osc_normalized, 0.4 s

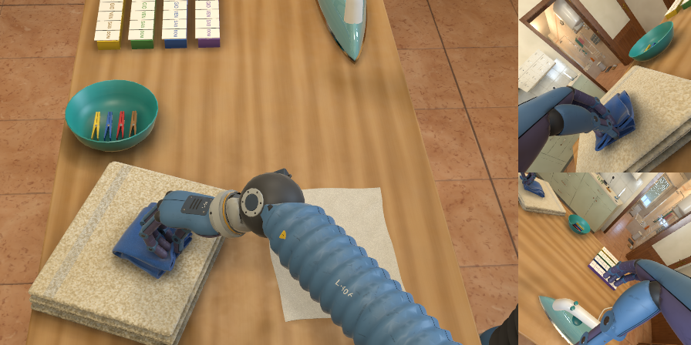R 540 -553 293, 0 0 -100, 100 0 0, 116, tips 15 -27 139, 23 111 142, 6 111 142, -11 112 137. L 924 36 67, 26 -11 -96, -88 37 -28, 2, tips 15 -37 144, 22 -53 141, 6 -54 140, -10 -53 138. Camera 851 731 992, -5 -67 -74, -100 6 2

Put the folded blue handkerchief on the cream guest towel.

[0.000, -0.001, 0.000, 0.000, 0.000, 0.000, -1.00, 0.000, 0.000, 0.000, 0.000, 0.000, 0.000, 0.000, 0.000, 0.000, 0.000, 0.000, 0.000, 0.017, -0.009, 0.015, 0.053, 0.126, 0.000, 1.00, 0.000, -0.021, -0.008, -0.001, 0.020, -0.005, 0.000, 0.019, -0.003, 0.000, 0.016, 0.001]
